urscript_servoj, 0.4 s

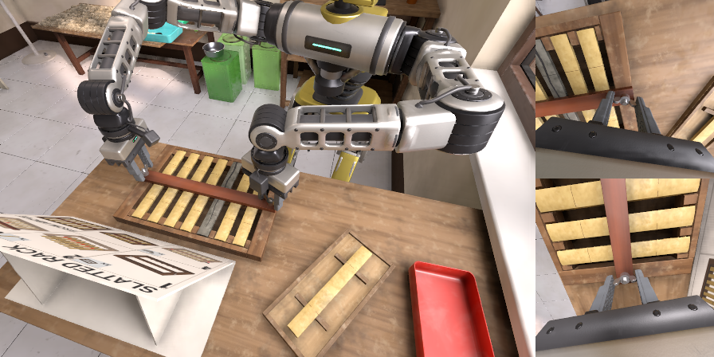R joints -67 139 53 76 -67 74 -83, 530 -293 57, 0 0 -100, 94 34 0, 37. L joints 99 17 -100 88 -81 83 60, 456 30 57, 0 0 -100, 17 99 0, 37. Torso joints 280. Base. Camera 754 202 553, -54 -32 -77, -49 87 -2
servoj([-1.1692, 2.4319, 0.9305, 1.3308, -1.1749, 1.3000, -1.4484]) # right
rq_move(170) # right
servoj([1.7307, 0.3029, -1.7415, 1.5366, -1.4092, 1.4515, 1.0385]) # left
rq_move(170) # left
set_torso([0.280])
set_base([0.000, 0.000, 0.0000])

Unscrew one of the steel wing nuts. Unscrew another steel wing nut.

servoj([-1.1619, 2.4309, 0.9279, 1.3394, -1.1813, 1.2979, -1.4409]) # right
rq_move(140) # right
servoj([1.7316, 0.3042, -1.7405, 1.5343, -1.4079, 1.4535, 1.0351]) # left
rq_move(140) # left
